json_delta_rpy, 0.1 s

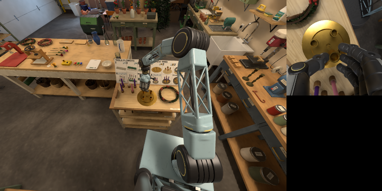R 630 336 169, -24 -14 -96, -93 32 19, 24, tips 0 -24 176, 30 18 177, 0 24 179, -30 17 177. Camera 10 221 965, 55 13 -83, 23 -97 0

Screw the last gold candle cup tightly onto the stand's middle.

{"arm": {"position": {"x": -0.4, "y": -2.9, "z": -12.0}, "rotation": {"roll": 0.0, "pitch": -0.4, "yaw": 6.5}, "grip": 0.06, "thumb": {"thumb_x": 0.0, "thumb_y": 2.2, "thumb_z": -1.2}, "middle": {"middle_x": 0.0, "middle_y": -2.2, "middle_z": -1.0}}}
